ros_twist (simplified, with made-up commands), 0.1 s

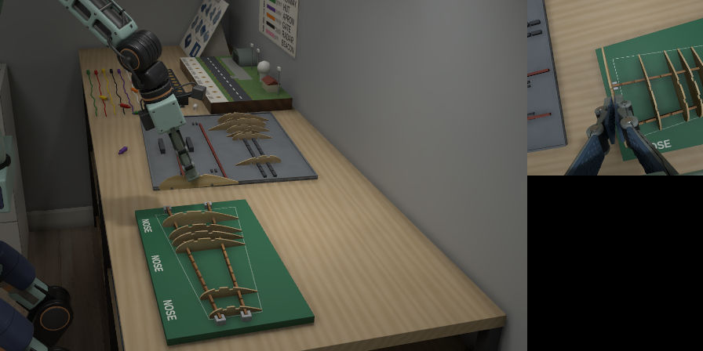R 479 -195 959, 34 0 -94, 0 -100 0, 2. Base. Camera 250 -1455 1537, 27 87 -42, 96 -28 3

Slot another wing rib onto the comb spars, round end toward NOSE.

twist: {linear: {x: -0.025, y: -0.035, z: -0.096}, angular: {x: 0.00, y: 0.00, z: 0.00}}
gripper: {position: 0.000}
cmd_vel: {linear: {x: 0.000, y: 0.000}, angular: {z: 0.00}}
